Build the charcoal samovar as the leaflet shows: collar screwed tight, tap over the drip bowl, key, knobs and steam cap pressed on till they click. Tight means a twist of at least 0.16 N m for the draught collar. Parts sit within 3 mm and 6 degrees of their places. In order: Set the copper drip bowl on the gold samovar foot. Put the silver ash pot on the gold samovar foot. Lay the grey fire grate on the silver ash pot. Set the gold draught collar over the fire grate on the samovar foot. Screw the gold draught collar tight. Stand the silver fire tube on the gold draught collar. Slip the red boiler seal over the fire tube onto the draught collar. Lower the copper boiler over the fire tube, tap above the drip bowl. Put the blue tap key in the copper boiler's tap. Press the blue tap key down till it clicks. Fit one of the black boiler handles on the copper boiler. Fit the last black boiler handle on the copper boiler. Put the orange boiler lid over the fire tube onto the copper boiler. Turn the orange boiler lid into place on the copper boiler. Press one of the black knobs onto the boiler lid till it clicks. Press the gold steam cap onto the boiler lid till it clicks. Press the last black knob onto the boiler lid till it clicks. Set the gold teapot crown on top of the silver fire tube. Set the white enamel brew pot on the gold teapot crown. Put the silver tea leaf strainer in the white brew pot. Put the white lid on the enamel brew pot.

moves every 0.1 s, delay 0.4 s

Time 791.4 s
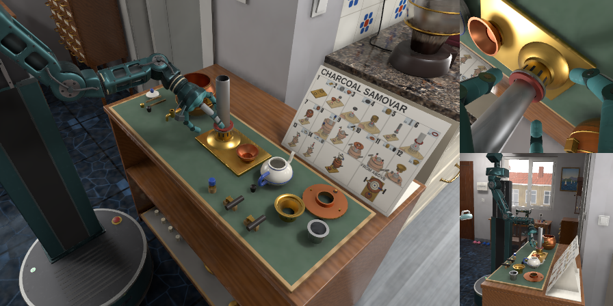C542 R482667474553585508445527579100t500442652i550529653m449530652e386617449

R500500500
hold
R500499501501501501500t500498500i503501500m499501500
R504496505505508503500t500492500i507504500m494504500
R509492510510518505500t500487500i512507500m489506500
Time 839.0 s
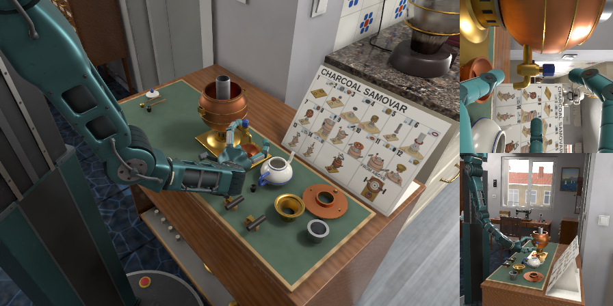C542 R512660442536500593547413482094t500444652i548528652m453527652e451605363

R496505480491511545500t500511500i490494500m510494500
R495506479491516545500t500511500i490494500m510494500
R495506479490520544500t500507500m506497500
R494507479490523542500t500508498i489494497m511494496
R495507479489526540500t500501500i499499500m502499500
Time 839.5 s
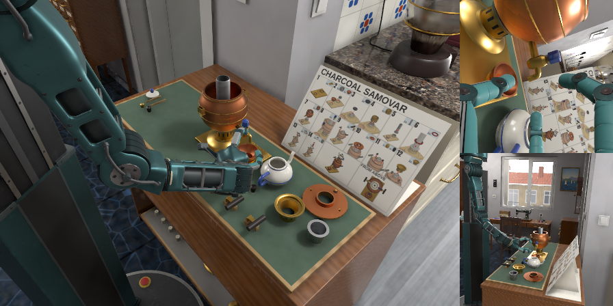C542 R510662434535527590582446484063t500461652i535520652m466520652e450605360

R495507479488529538500t500502500i496498499m504498499
R495507479487532535500t500513495i483490492m516491492
R494508479486535532500t500500501i500500501m500500501
R494507480484537528500t500504499i494497498m506497498
R494507480483538525500t500493504i509505505m491505505
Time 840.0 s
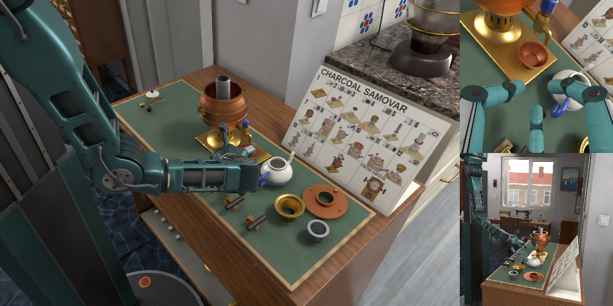C542 R507667422527568568587513452035t500474651i522513651m479512651e447606358

R494508480482540522500t500496502
R495507482483538517500
R496506485484533512500m497502501
R497504489487525508500
R498502493491517504500
